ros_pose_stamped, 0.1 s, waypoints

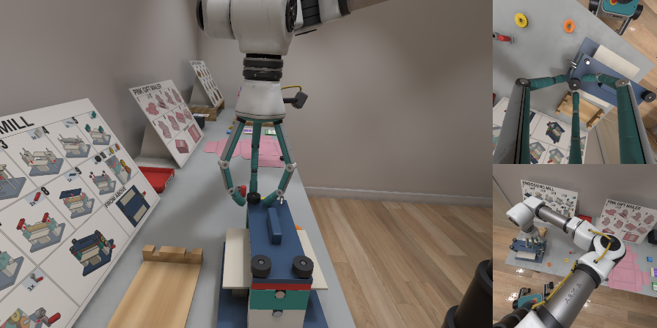R 468 -240 136, 0 0 -100, 36 93 1, 38, tips 0 -26 199, 22 11 199, -21 15 199. Base. Camera 633 127 364, -35 -86 -38, -93 35 5
pose: {position: {x: 0.4676, y: -0.2401, z: 0.1362}, orientation: {x: 0.182, y: 0.983, z: 0.003, w: 0.002}}
gripper: {position: 0.0378}
thumb: {thumb_x: 0.0000, thumb_y: -0.0258, thumb_z: 0.1991}
index: {index_x: 0.0222, index_y: 0.0110, index_z: 0.1988}
middle: {middle_x: -0.0206, middle_y: 0.0146, middle_z: 0.1994}
base: {forward: 0.0000, left: 0.0000, turn_left: 0.000}

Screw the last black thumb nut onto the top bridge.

pose: {position: {x: 0.4675, y: -0.2403, z: 0.1369}, orientation: {x: 0.183, y: 0.983, z: 0.003, w: 0.002}}
gripper: {position: 0.0385}
thumb: {thumb_x: 0.0000, thumb_y: -0.0263, thumb_z: 0.1990}
index: {index_x: 0.0226, index_y: 0.0115, index_z: 0.1988}
middle: {middle_x: -0.0215, middle_y: 0.0133, middle_z: 0.1994}
base: {forward: 0.0000, left: 0.0005, turn_left: 0.000}
